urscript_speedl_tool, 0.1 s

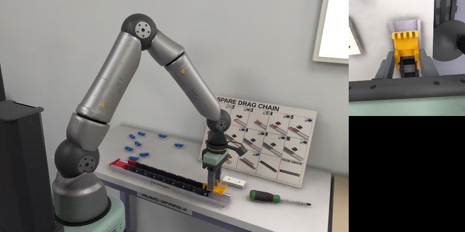R 148 537 875, 0 100 0, -50 0 -86, 42. Base. Camera 603, 1 32 95, 100 -2 0

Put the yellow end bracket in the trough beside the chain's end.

speedl(in_tool([0.003, 0.014, 0.006, 0.00, 0.00, 0.00]), a=5)
rq_move(180)
set_base([0.000, 0.000, 0.00])
